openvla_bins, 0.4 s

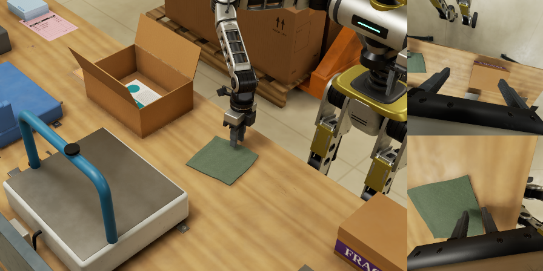R 103 14 1800, -6 80 60, 58 -46 67, 30. L 492 -81 1386, 0 75 66, 69 48 -54, 110. Camera 1234, 0 -75 -66

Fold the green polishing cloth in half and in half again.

128 137 136 128 128 128 69 128 128 128 128 128 128 255
